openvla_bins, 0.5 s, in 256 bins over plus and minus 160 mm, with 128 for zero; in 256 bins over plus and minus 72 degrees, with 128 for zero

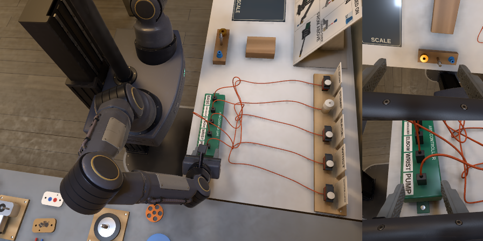R 85 104 997, 23 -38 90, 97 9 -21, 55. L 217 -470 999, 15 42 89, -17 90 -40, 110. Base. Camera 1009, -15 -42 -89

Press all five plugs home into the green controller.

162 154 68 124 118 107 254 128 128 128 128 128 128 255 128 128 128
